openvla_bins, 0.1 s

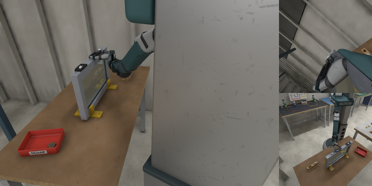R -248 -218 1007, -97 -17 18, 25 -52 82, 55, tips 16 -1 125, 15 94 126, 6 44 74. Base. Camera 1343, -2 -85 -53

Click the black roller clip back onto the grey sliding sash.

128 129 128 128 128 128 144 128 128 128 128 128 128 128 128 128 128 128 128
